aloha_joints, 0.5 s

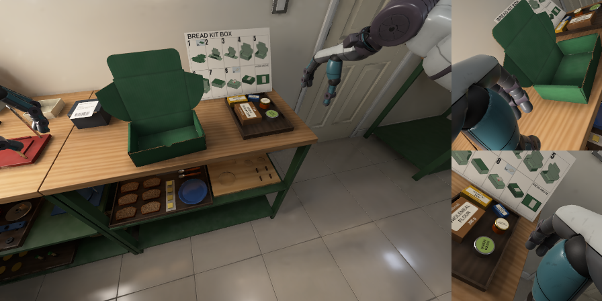R joints 106 80 -62 115 71 -70 35, 694 -439 1036, 3 0 -100, 100 1 3, 97, tips 21 -1 153, 30 116 154, 6 116 154. L joints 87 86 -43 121 99 -55 -6, 629 361 1057, 13 -11 -98, -76 63 -18, 36, tips 21 -30 153, 30 -87 154, 6 -86 154. Torso joints 371. Base. Camera 233 -18 1321, 67 -16 -73, -23 -97 0
[1.519, 1.499, -0.750, 2.103, 1.733, -0.960, -0.112, 0.31, 0.021, -0.030, 0.153, 0.030, -0.087, 0.154, 0.006, -0.086, 0.154, 1.847, 1.399, -1.081, 2.011, 1.240, -1.224, 0.618, 0.82, 0.021, -0.001, 0.153, 0.030, 0.116, 0.154, 0.006, 0.116, 0.154, 0.371, 0.000, 0.000, 0.000]

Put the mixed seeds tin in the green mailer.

[1.519, 1.498, -0.750, 2.102, 1.733, -0.960, -0.113, 0.31, 0.021, -0.030, 0.153, 0.030, -0.087, 0.154, 0.006, -0.086, 0.154, 1.830, 1.354, -1.087, 1.966, 1.270, -1.181, 0.490, 0.78, 0.022, 0.002, 0.153, 0.030, 0.114, 0.154, 0.006, 0.115, 0.154, 0.371, 0.000, 0.000, 0.000]
